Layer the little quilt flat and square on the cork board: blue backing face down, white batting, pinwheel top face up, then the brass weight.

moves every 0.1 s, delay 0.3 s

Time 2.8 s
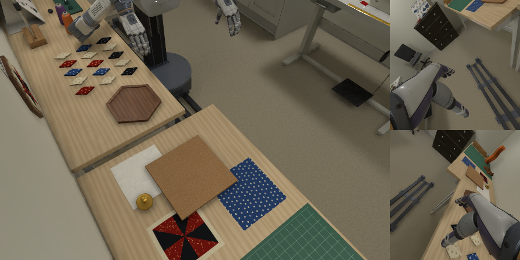C554 R444683497500600500559500419096t515488623i521606624m504606625r487607622l472604602e366686531 L540685534500600500441500580096t515512623i521394624m504394625r487393622l472396602e547695608

hold
R500498500 L500498500
R500494500e500494500 L500494500e500494500
R500488500e500488500 L500488500e500488500
R500481500e499481500 L500482500e500482500
R500476501e502479499 L500477500e500478499
R500474500e503477498 L500473500e500475499
R500477500e502479499 L500476500e500477499
R500479499e500480500 L500479500e500479500
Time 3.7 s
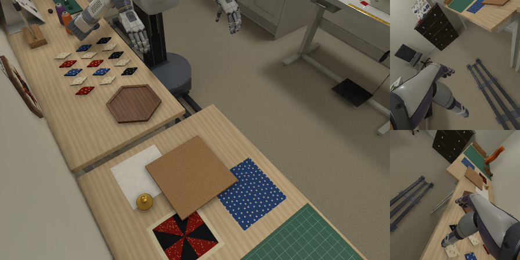C554 R444676497500600500559500419096t515488623i521606624m504606625r487607622l472604602e367680531 L540678534500600500441500580096t515512623i521394624m504394625r487393622l472396602e547688607

R500479500e500479500 L500480500e500480500
R500481500e499480501 L500481500e500481500
R500480500e500480500 L500479500e500480500
R500480500e500480500 L500479500e500480500
R500481500e500481500 L500481500e500481500
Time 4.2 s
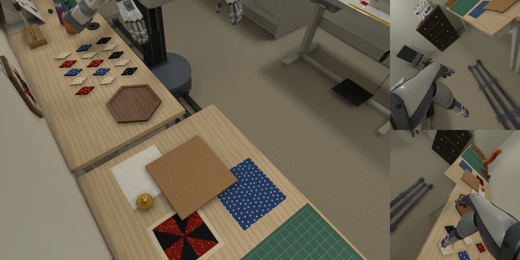C554 R444666497500600500559500420096t515488623i521606624m504606625r487607622l472604602e367670530 L540668534500600500441500580096t515512623i521394624m504394625r487393622l472396602e547678607

R500482500e499482500 L500482500e500482500
R500483500e500483500 L500483500e500483500
R500483500e500483500 L500483500e500483500
R500483500e500483500 L500484500e500483501
R500480500e500480501 L500481500e500480501
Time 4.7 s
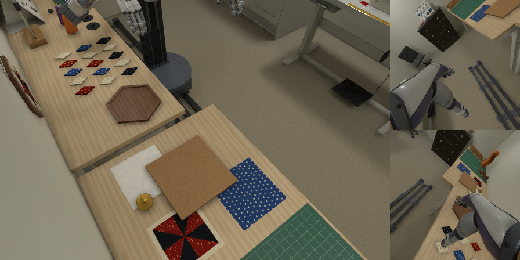C554 R444656497500600500559500419096t515488623i521606624m504606625r487607622l472604602e367661530 L540658534500600500441500580096t515512623i521394624m504394625r487393622l472396602e547668607

R500476500e500476500 L500476500e500476500
R500477500e499477500 L500477500e500477500
R500479500e499479500 L500479500e500479500
R500481500e499480500 L500480500e500480500
R500481500e500481500 L500481500e500481500
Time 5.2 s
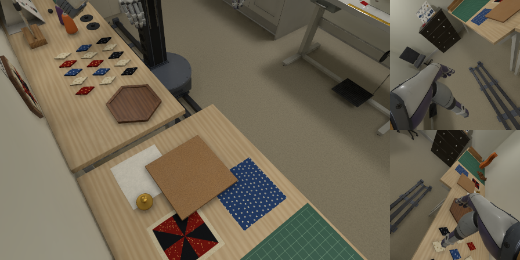C554 R444646497500600500559500420096t515488623i521606624m504606625r487607622l472604602e367651530 L540648534500600500441500580096t515512623i521394624m504394625r487393622l472396602e547658607

R500482500e499481501 L500482500e500482501
R500487500e497483502 L500487500e500485502
R500494500 L500493500
hold
hold
